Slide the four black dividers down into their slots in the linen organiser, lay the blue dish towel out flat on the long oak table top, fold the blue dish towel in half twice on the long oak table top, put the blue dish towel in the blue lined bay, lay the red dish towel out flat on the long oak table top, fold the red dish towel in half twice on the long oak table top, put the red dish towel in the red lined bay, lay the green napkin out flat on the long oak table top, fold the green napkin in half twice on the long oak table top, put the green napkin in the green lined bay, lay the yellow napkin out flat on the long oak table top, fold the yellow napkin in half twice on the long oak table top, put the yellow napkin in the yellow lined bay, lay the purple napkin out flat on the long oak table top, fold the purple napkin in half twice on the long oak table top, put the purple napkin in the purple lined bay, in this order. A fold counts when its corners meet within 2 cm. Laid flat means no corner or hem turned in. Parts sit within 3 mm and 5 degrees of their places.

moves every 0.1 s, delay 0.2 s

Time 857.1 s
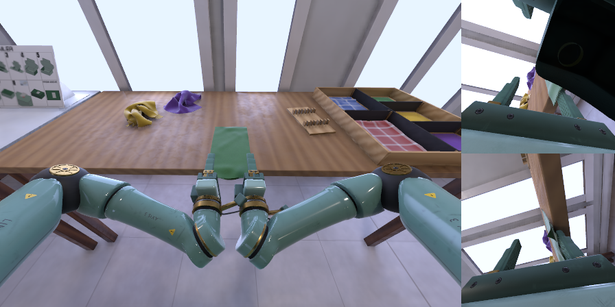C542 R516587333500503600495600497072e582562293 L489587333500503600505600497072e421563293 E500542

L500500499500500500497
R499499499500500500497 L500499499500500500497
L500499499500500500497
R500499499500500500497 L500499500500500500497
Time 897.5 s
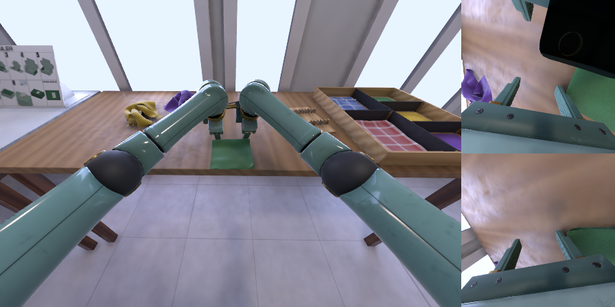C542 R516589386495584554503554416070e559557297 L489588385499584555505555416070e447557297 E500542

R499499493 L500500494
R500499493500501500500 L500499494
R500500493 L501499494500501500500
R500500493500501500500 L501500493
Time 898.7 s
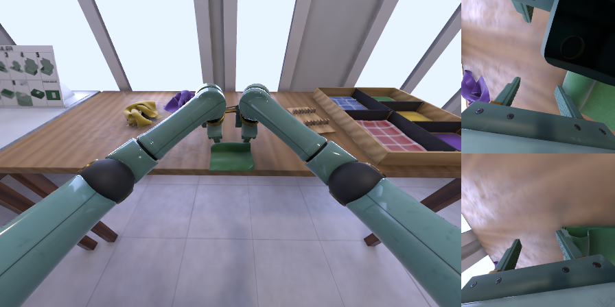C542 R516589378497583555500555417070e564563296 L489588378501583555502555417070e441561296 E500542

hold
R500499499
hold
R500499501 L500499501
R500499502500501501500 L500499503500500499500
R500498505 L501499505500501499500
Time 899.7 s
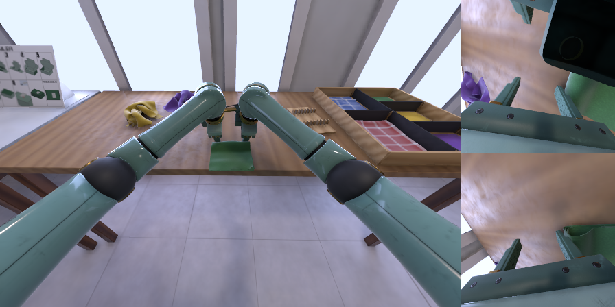C542 R516589380496584555498555416070e563561296 L490588380502584555502555416070e443560297 E500542

R500498504 L500498504
R500499502 L501498501501500499500
hold
hold
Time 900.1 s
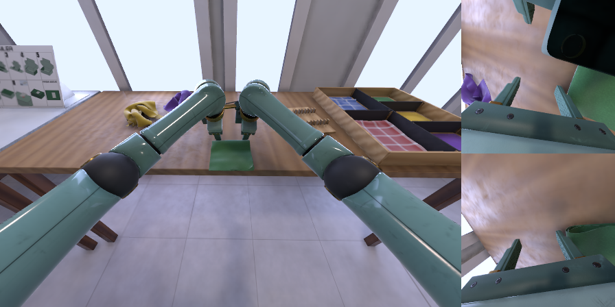C542 R516588383496584554497554416070e561559297 L490588383504584554502554416070e445558297 E500542

hold
R500495499500500501468 L499495500500500500468
R500490499 L499490499
R500482499 L500482498
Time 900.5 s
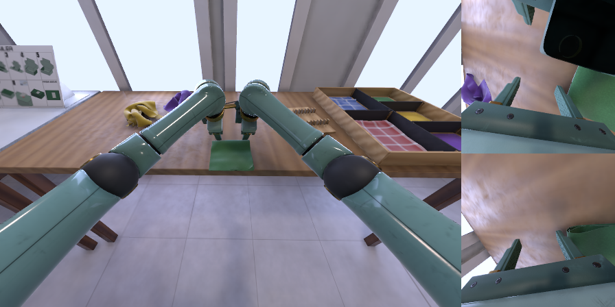C542 R516588383496584555497554416070e560559297 L490588383504583555502555416070e444558297 E500542

R500477497501500500500 L500477497
R500478488504500500500 L501478488504500500500
R501482477508501500500 L501482476508500500500
R501486466511501499500 L500489466511500500500
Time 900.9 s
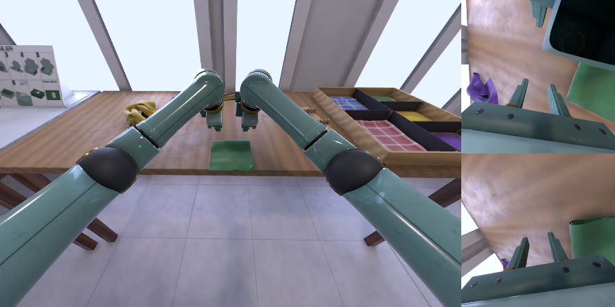C542 R516581382495583556497556417038e561557297 L490580382504583556503556417038e444555298 E500542

R501489460514501499500 L500492461514499500500
R500494458515501500500 L499495458515499500500
R499497460515501500500 L499497459515499500500
R499501464515501500500 L500501463515499500500e482520488
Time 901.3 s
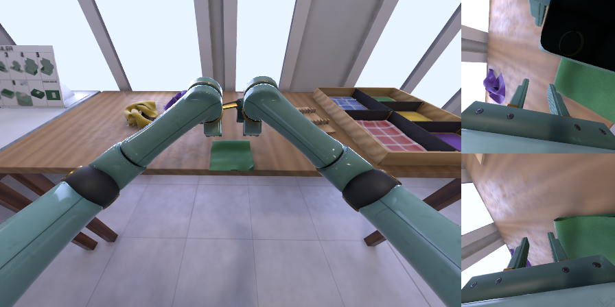C542 R517575368496571570496570429038e572566294 L490575367504571570503570429038e433564295 E500542

R500505467515501500500 L501504467515499500500
R500506468516501500500 L500505469516499501500
R498506468516501499500 L500506469516499501500
R498506468516501500500 L500507469516499500500
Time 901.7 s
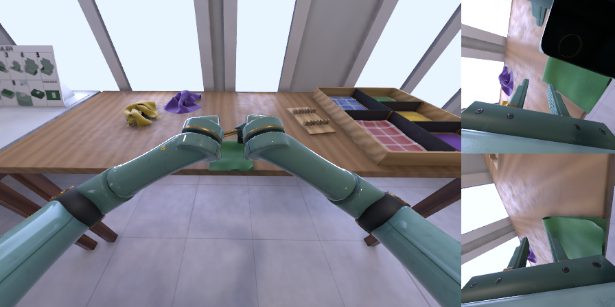C542 R517576352497553585495585447038e580577288 L490575352504553585504585447038e424574289 E500542

R500508470517501500500e511516486 L500508470517499500500
R500513475517501500500e511512487 L500512474517499500500
R500517480516501500500e509511487 L499516480516499500500
R499519482516501500500e507511487 L499518482516499500500
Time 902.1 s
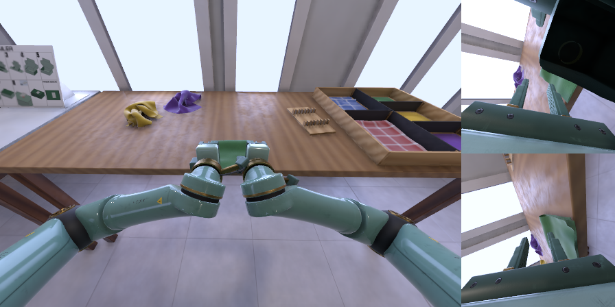C542 R516578339498530595495595470038e585585281 L490578339502530595504595470038e420583283 E500542

R499519484516501499500e505510489 L499519483516499500500
R500518488512501499500 L499519488512500500500
R500515493507500500500 L500516494506500500500
R500511497 L500512498
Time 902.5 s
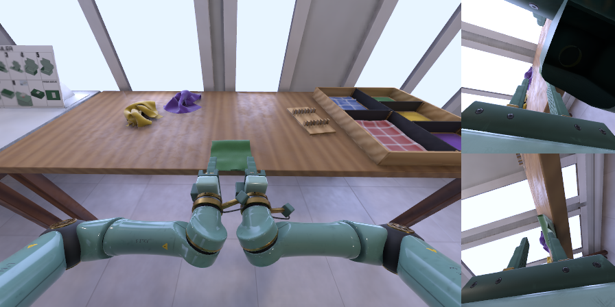C542 R516587332500507600495600493038e588590276 L490586331501507600505600493038e417588277 E500542

R501507500 L500507500501500500500e500499501
L500503500
hold
hold
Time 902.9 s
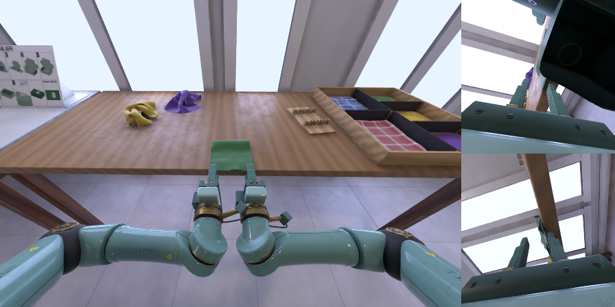C542 R516591331500503600495600497038e589591274 L490591331501503600505600497038e416590276 E500542

R500500500 L500500501
R500501502 L500500503
R501501505 L500500505
R502501507 L500500506
R502500508 L500500507
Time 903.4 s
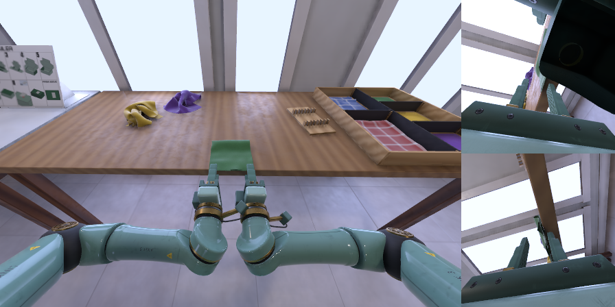C542 R516591332500503600495600497038e589591274 L490591331501503600505600497038e416589276 E500542

R500499507 L501500507
R499499505 L501499505
R499500504 L500499503
hold
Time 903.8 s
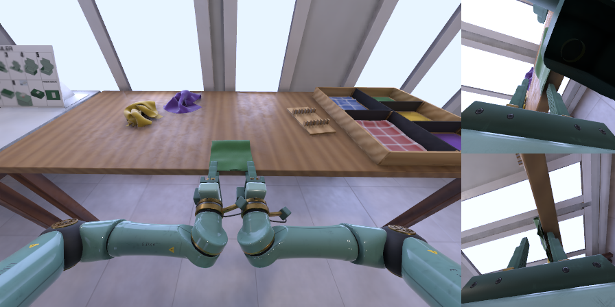C542 R517592335500503600495600497038e589590275 L490591335501503600505600497038e417588277 E500542

L500500501
hold
hold
R500500502500500500497 L500500500500500500497
hold
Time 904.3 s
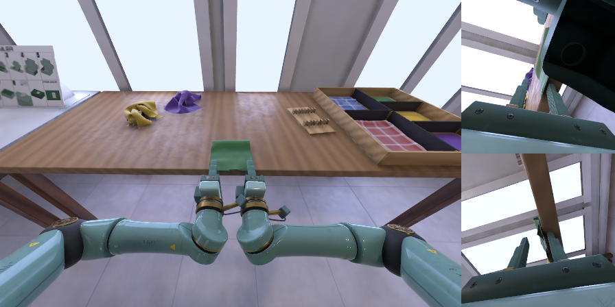C542 R517592336500503600495600497038e589590275 L490591336501503600505600497038e417588278 E500542

R500500501501500500497 L500500500500500500497
hold
R500499501501500500497 L500500500500500500497
hold
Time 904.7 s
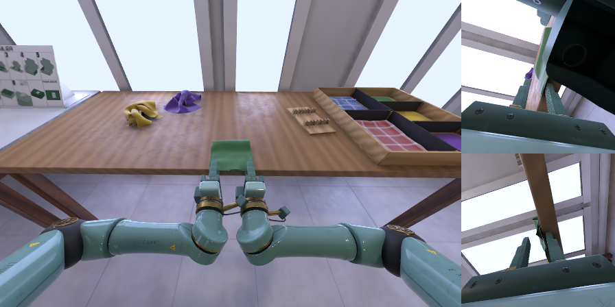C542 R517592335500503600495600497032e589590275 L490591335501503600505600497032e417588278 E500542

R500498501500499500497 L500499500500500500497
hold
R500498502501500500497 L500499500500500500497
hold
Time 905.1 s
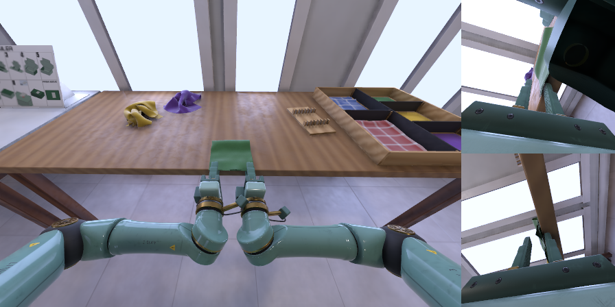C542 R517592335500504600495600496027e589590275 L490591335501503600505600497026e417588278 E500542

R500498502501500500497 L500500500500500500497
hold
R500497501501500500497 L500500500500500500497
hold
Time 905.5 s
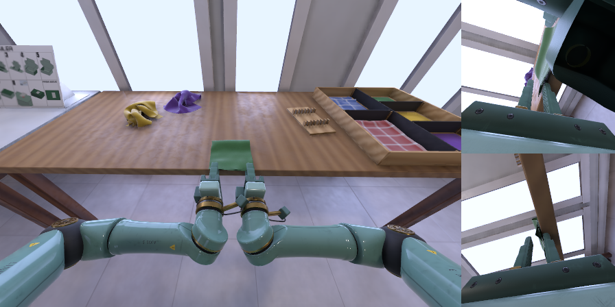C542 R517593335500504600495600496023e589590275 L490591335501503600505600497020e417588278 E500542

R500497502501500500497 L500499500500500500497
hold
R500498502501500500497 L500499500500500500497
hold
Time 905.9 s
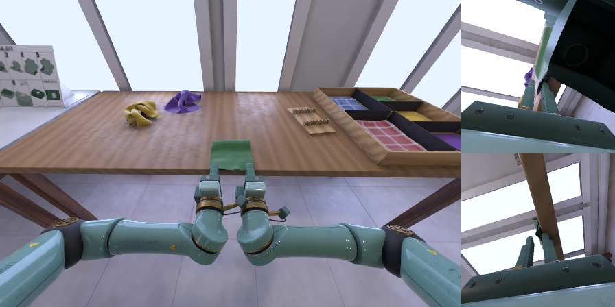C542 R517592335500504600495600496018e589590275 L490591335501503600505600496014e417588278 E500542

R500497501501500500497 L500500500501500500497
hold
R500500501501499500497 L500500500500500500497
hold
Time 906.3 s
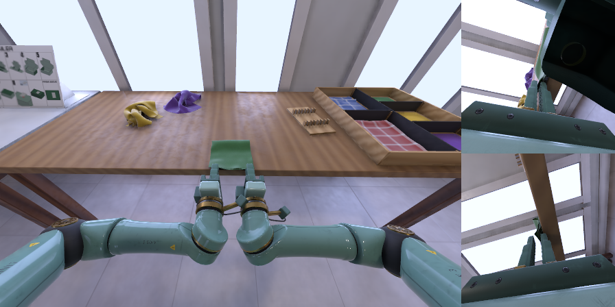C542 R517592335501504600494600496013e589590275 L490591336501503600505600497006e417588278 E500542

R500500502500500500497
hold
R499500500500500500497
L500499499500500500507
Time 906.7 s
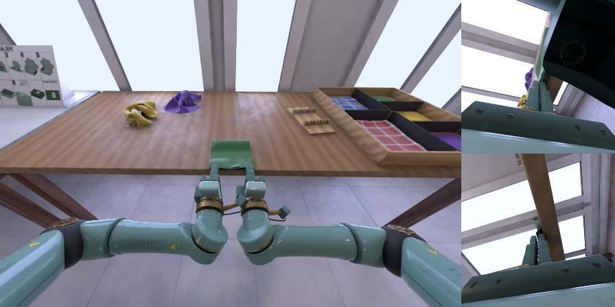C542 R517592336500503600494600497003e589590275 L490592336501503600505600497002e417588278 E500542

R500499499
hold
hold
R500500498500500500507 L500500498
hold
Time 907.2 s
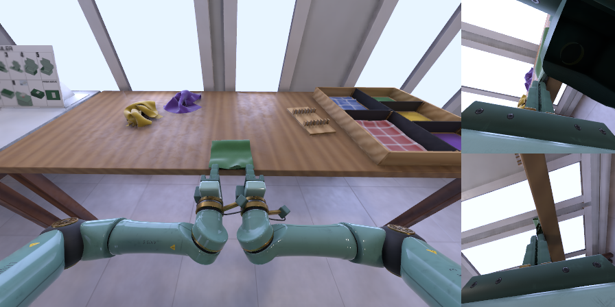C542 R517592336500503600494600497002e589590275 L490591336501503600505600497002e417588278 E500542

R500501499 L500500499
R500501499e500497502 L500501499
R500501499
L500501500
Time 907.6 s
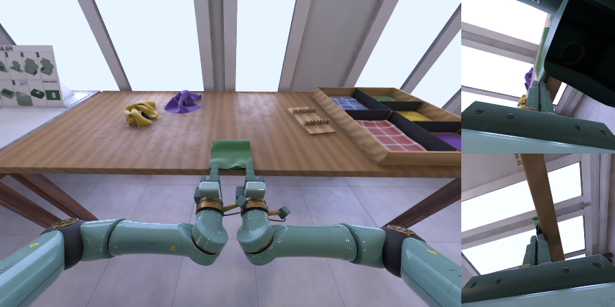C542 R517592336500503600494600497002e589590275 L490592335501503600505600497002e417588278 E500542

R500502499 L500501500
hold
R500503499 L500500499
L500501500
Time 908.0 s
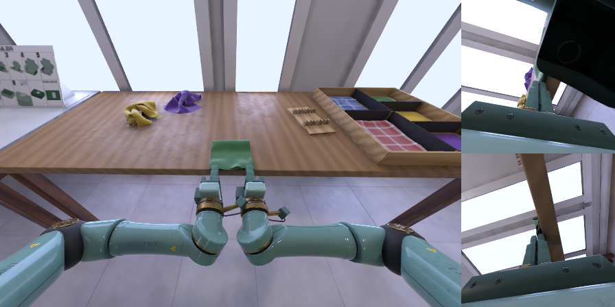C542 R517592336500502600494600498002e589590275 L490593335501503600505600497002e417588277 E500542

R500504499
L500501500
R500505499
L500501500
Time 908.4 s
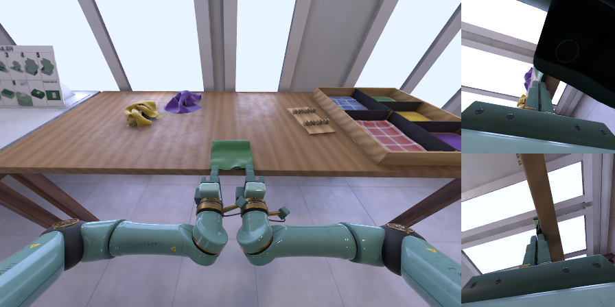C542 R517593336500502600494600498002e589590275 L490593335501503600505600497002e417588277 E500542

hold
R500506499 L500501500
hold
hold
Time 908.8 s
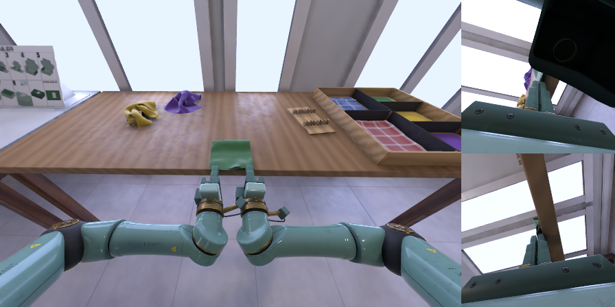C542 R517593336500501600494600499002e589590275 L490594335501503600505600497002e417588277 E500542

hold
R500506499498500500490 L500500500500500500490
hold
hold
hold
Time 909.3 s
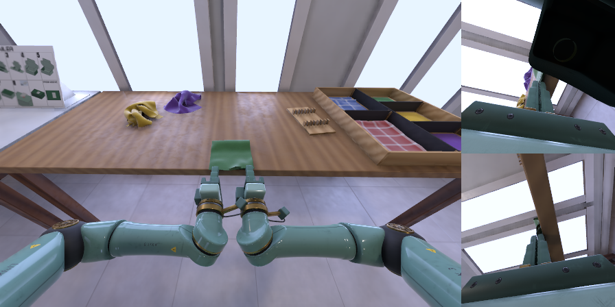C542 R517593336500501600495600500002e589590275 L490594335501503600505600497002e417589277 E500542

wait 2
R500505499 L500499500
hold
R500503499
R500502499 L500499499
R500501499
R500500497 L500499498
R500501496 L500499497
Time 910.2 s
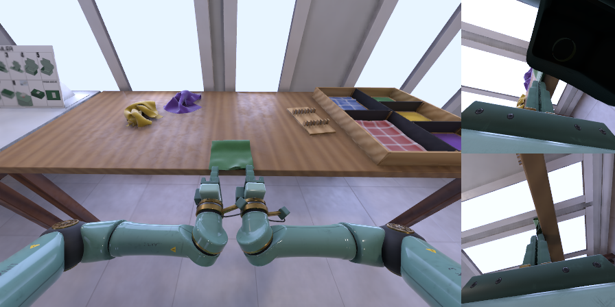C542 R517592336500502600495600498002e589590275 L490593335501503600505600497002e417589277 E500542

R500501495 L500499496
R500500496 L500500495
R500500497 L500500496
R500500497 L500500497
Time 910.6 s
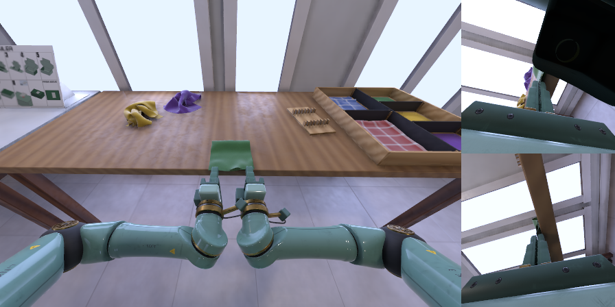C542 R517593334500503600494600497002e589590275 L490593334501503600505600497002e417589277 E500542

L500499498
R500500499
hold
hold
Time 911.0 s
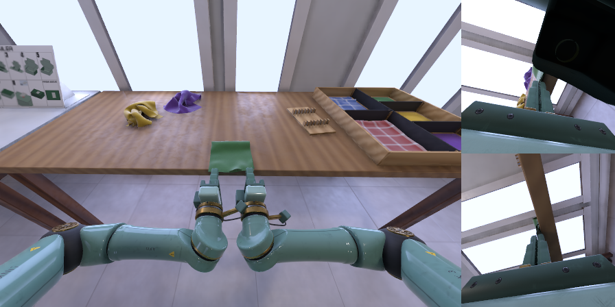C542 R517593333500503600494600497002e589591274 L490593333501503600505600497002e417590276 E500542

hold
R500499500498500500500 L500498500499500500500
R500498500497500500500 L500497500497500500500e500497503
R500495500495499500500 L500495500495500500500e500496504
R500494500494499500500 L500494501493500500500
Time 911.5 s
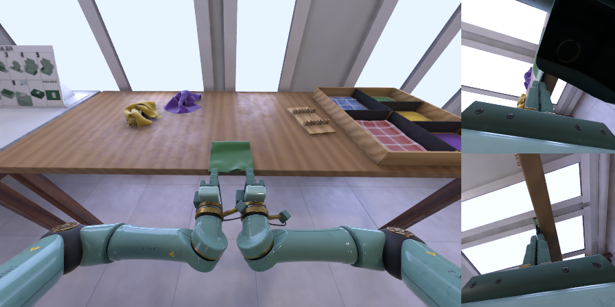C542 R517593333500504600495600496002e589591274 L490593333501504600505600496002e417590276 E500542

R501494501493500500500 L500493501493500500500
R500494501493500500500 L500493500493500500500
R500495500494500500500 L501495500494500500500
R500496499496500500500 L501496500
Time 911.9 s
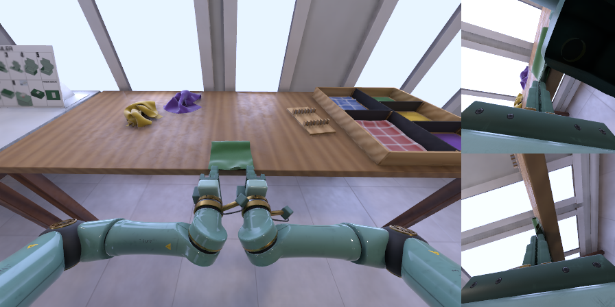C542 R517591334500513599495599487002e589590275 L490591333501513599505599487002e417588277 E500542

L500498500499500500500
R500499500
hold
L500499499
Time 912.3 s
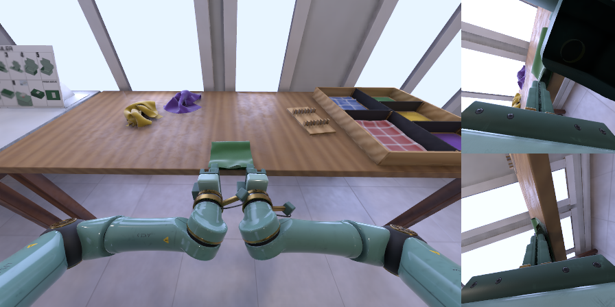C542 R517590334499519598495598481002e589590275 L490589334501518598505598482002e417588278 E500542

hold
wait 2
R500499501499499500500 L500499501499500500500
R499498504498498500500 L500498504497499500500
R499496509496498499500 L501497507495498500500
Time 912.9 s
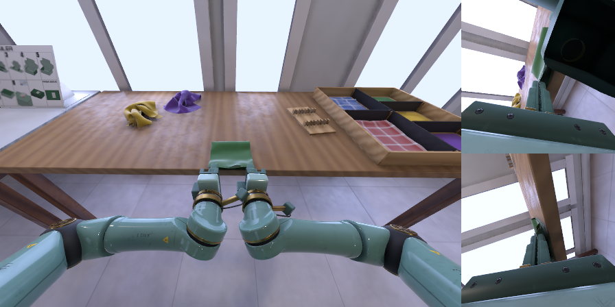C542 R517590334499519598495598481002e589590275 L490589334501519598505598481002e417588278 E500542

R500495513494497499500e503487510 L501496510494498501500
R500495514493497499500e504484511 L500495512493498501500
R500497514492497499500 L500495512493498500500
R500499514492498499500 L500498512493499500500
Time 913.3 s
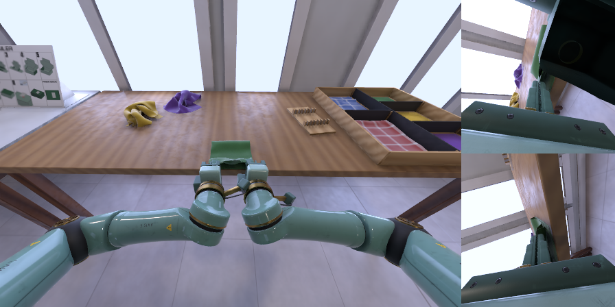C542 R517588339496526597496597474002e590586278 L490588337498526597504596474002e419588279 E500542

R500501514493499499500 L500501513493500500500
R500503512493499500500 L500503512493500500500
R500504509494500500500 L500504509494500500500e501493505
R501505505 L500504506
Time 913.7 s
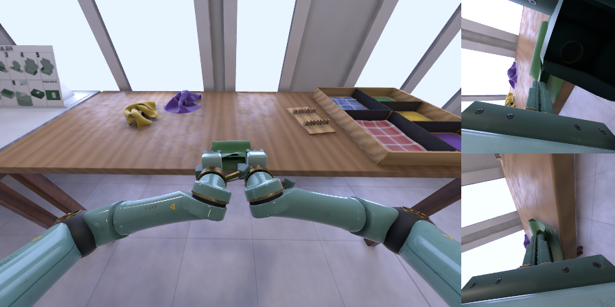C542 R517588345494536593499593464002e590582281 L490588343497536593505593464002e422586281 E500542

R500506503499500500500 L499505503499500500500
R500507501 L499507501
R500506500 L500507500
R501505500 L500505499
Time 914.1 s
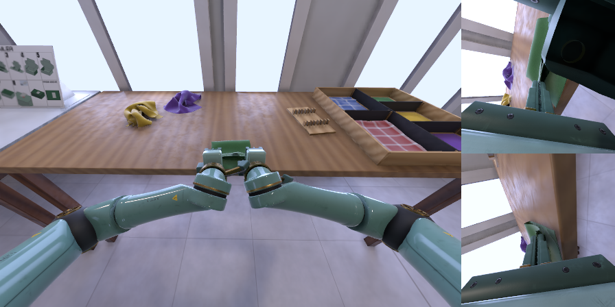C542 R517591347494540591498592460002e590581282 L490590346497540592505592460002e422584283 E500542

L500503499
R500503500
hold
hold
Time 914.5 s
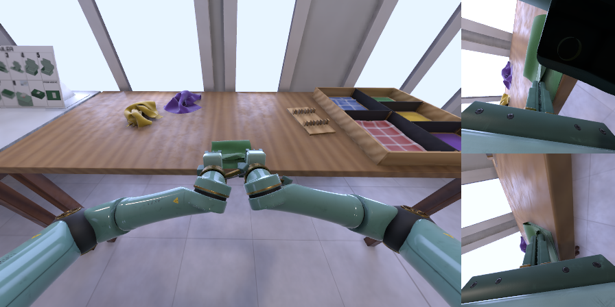C542 R517592348494540592498592460002e590581282 L490592346497540592505592460002e422585282 E500542

R501503499 L499501500
R501502498 L499501499
R500502497 L500501497499501500500
R500502495499501500500 L500501496
R500502493 L500501495499501500500
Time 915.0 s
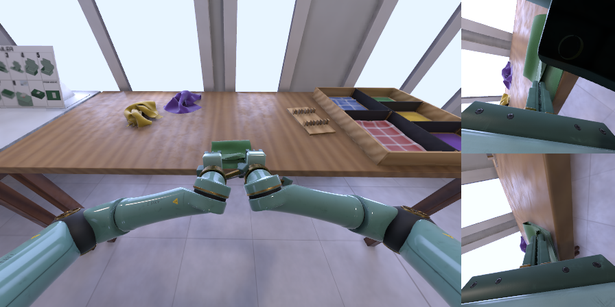C542 R517592347494539592498592460002e590581281 L490592346497540592505592460002e421585282 E500542

R500502493499501500500 L500501494
R500502493499502499500 L500500494500501500500
R500502492 L500500494
R500502492499501500500 L500500495499501500500
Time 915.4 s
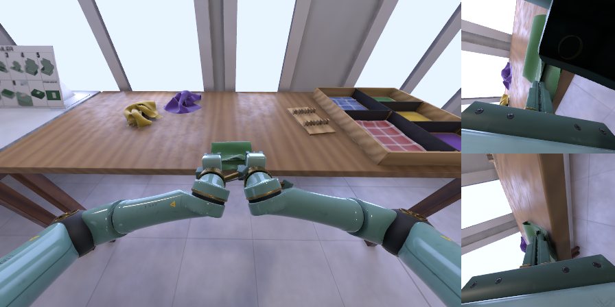C542 R517592345495539592498592461002e590583281 L490592343499540592504592460002e421585281 E500542

R501502493 L500500495499501500500
R500502493499501500500 L500500495
R500502493498502500500 L500500495500501500500
R500502493e497503500 L499500495
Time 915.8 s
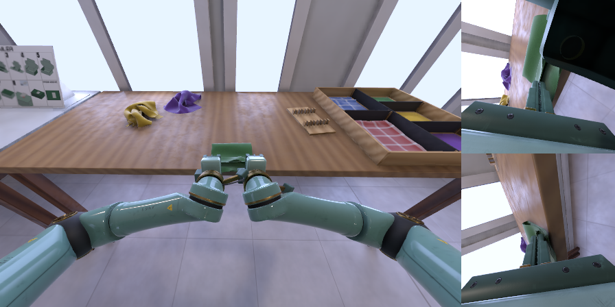C542 R517592342496539592497592461002e589584280 L490592341500540592504591460002e420586281 E500542

R500502494499501500500 L499500495500501500500
R500502495 L500500496
hold
R500502498
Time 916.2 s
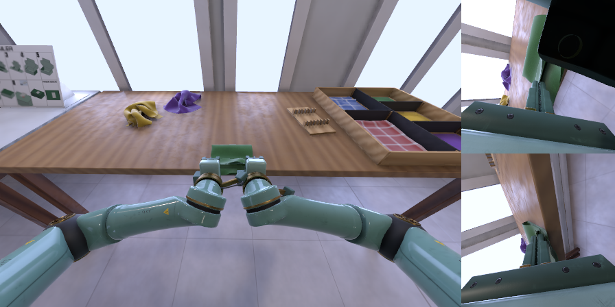C542 R517592340498540592496592460002e588585279 L490592339502540592503592460002e419586280 E500542

L499501500
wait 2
R500501498 L500499499
R500499498 L500497499e499497502
R501496498500501500500 L500495499500500500500
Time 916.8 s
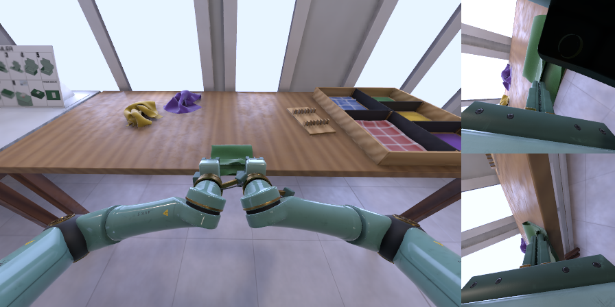C542 R517592339498540592496592460002e588586279 L490592339502540592503592460002e419587280 E500542

R501494498501501500500 L500493498501500500500
R501494496502500500500 L500493496502500500500
R501495495503499500500 L500494494503499500500
R500497493505498500500 L500496492505498501500
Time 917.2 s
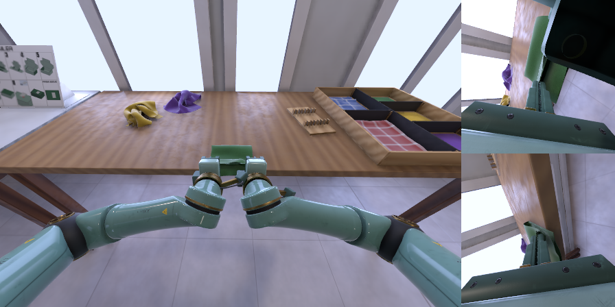C542 R517591339499540592496592460002e587586279 L490590338502539592503592461002e419586280 E500542

R500498492506498500500 L501498490506497501500
R500499491505498500500 L501499489506497500500
R500499491505498500500 L500500489505498500500
R500499491506498500500 L500500490505498500500
